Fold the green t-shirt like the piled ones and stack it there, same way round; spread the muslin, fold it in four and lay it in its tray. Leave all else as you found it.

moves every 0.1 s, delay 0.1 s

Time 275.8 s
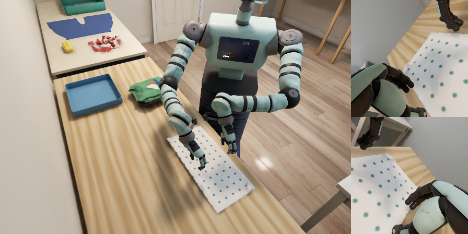C544 R525691384504600499562497421040t513513604i517566605m504566605e493657473 L559691404503600498459503591040t513487604i518434605m503434605e622645437

hold
R500500502 L500500502
R499502503 L499502503
R497506504500501501500 L498506504
R496510505 L497510505
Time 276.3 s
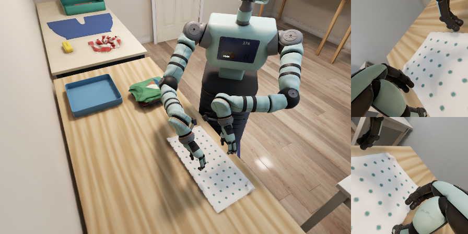C544 R525693385503600499561497421040t513513604i517566605m504566605e492657474 L558693405503600498459503591040t513487604i518434605m503434605e622646438

R496512505499501501500 L496513505499500501500
R497514505499501501500 L496514505
R498515504500501501500 L498515504500500501500
R499514503500501501500 L500515503500501501500
R500513502 L500514502
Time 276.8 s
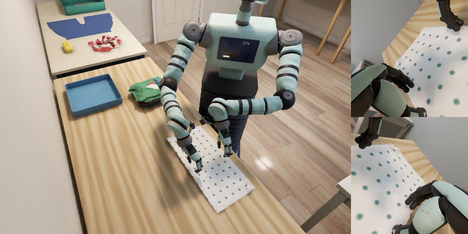C544 R523702387501600498560498420040t513513604i517566605m504566605e493661477 L556702407501600498460503591040t513487604i518434605m503434605e620650440

R500512502 L500512502
R500508502 L501508502
R501504502 L501505502
R501501501
hold
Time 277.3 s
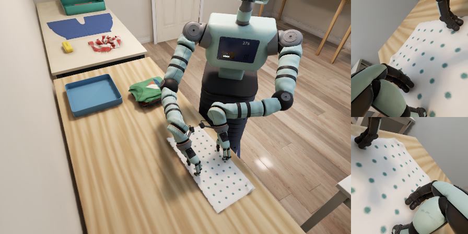C544 R523707387501600498560498420040t513513604i517566605m504566605e493663477 L556707407501600498460503592040t513487604i518434605m503434605e619652441

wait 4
R501497501
hold
hold
hold
R501499502 L501499501
R501501502
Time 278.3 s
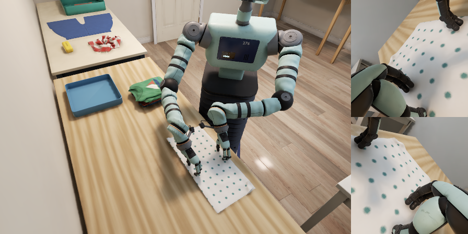C544 R523706387501600498560498420040t513513604i517566605m504566605e493663477 L556707407501600498460503592040t513487604i518434605m503434605e619652441

R501502501 L501500501
R501502501
R501502501
L501500500
hold
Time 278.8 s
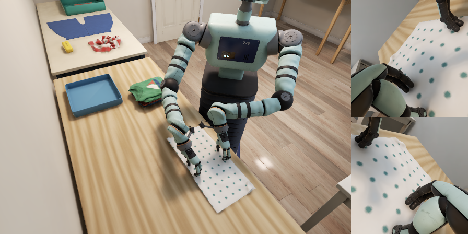C544 R523707387501600498560498420041t512512604i517566605m504566605e494663477 L556707407501600498460503592040t513487604i518434605m503434605e619652442

L500500501t500501500
hold
Lt500501501
L501500500
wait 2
Rt501506500i500495500m500495500 Lt500495500i500505500m500505500
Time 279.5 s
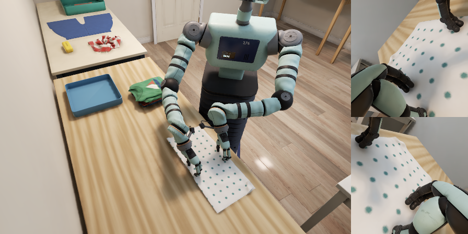C544 R523707387501600498560498420041t512512604i517566605m504566605e494662477 L556707407501600498460502592040t513487605i518434605m503434605e619652441

R500502501501501501500 L501501501502500501500
R500502501502501501500 Lt500495500i500505500m500505500
R501501500t500505500i500495500m500496500 L501501500t500494499i500505500m500505500
Rt500504500m500496500 Li500505500m500505500
R500502501t500504500i500495500m500496500 Lt500495500i500505500m500505500
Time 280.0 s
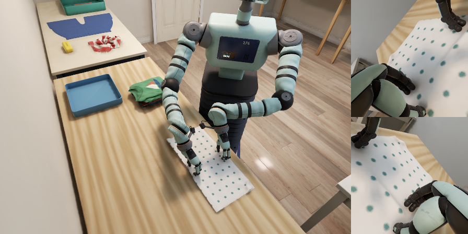C544 R523707387500600500559500419030t513517604i517560605m504559605e495662476 L556707407500600500460500592028t512482604i518442605m504441605e620652441

R500502502t500504500i500495500m500496500 Lt500496500i500505500m500505500
Rt500505500i500495500m500496500 Lt500496500i500505500m500505500
R500503501t500505500i500495500m500496500 Lt500494500i500505500m500505500
Rt500505500i500495500m500496500 Li500505500m500505500
Rt500506500i500495500m500496500 Lt500494500i500505500m500505500
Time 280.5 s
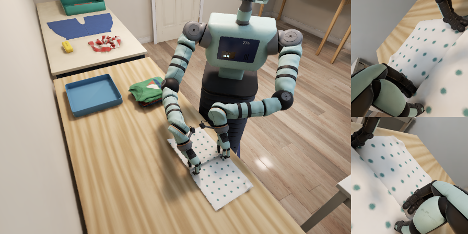C544 R523707387500600500559500419020t512521605i518554606m504554605e495662476 L556707407500600500460500592017t512478605i518449605m504447605e620652441

Rt500506500i500494500m500495500 Lt500494500i500505500m500505500
Rt500506500i500494500m500495500 L501502500t500494500i500506500m500505500
Rt500507500i500494500m500495500 Lt500493500i500506500m500505500
Rt500507499i500493499m500495500 L501501500t501493499i500506499m500505500
Rt500507499i500493499m500495500 Lt501497499i500507498m500505500
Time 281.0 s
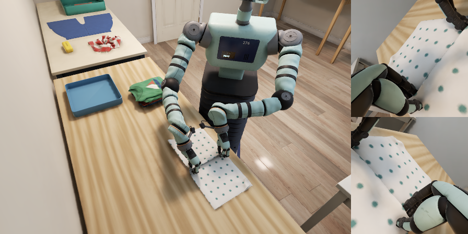C544 R523707387500600500559500419008t512527605i518546606m504547605e495662476 L556707407500600500460500592006t512473606i518456606m504454606e620652441

Rt501503500i500493499m500495500 Lm500506500
Rt501503499i500494498m500494499 Lm500506499
Rt501508498i499496499m500498499 Lt500495499i499501500m500502500
Rt502517495i499492497m500495498 Lt501486497i499505498m500502498
Rt503525491i498488494m500493496 Lt502479493i498511495m500504497
